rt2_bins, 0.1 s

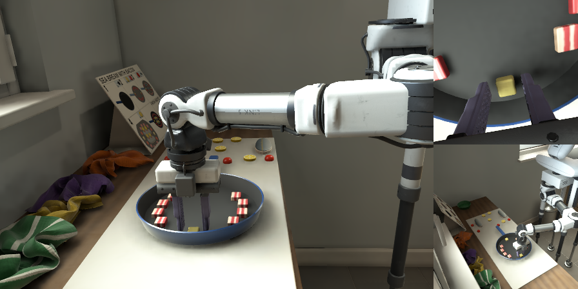R 668 230 42, 0 0 -100, -100 -1 0, 37. Base. Camera 538 806 391, 12 -94 -31, -99 -11 -6

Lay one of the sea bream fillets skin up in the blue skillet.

0 125 114 136 128 128 128 168 128 128 128
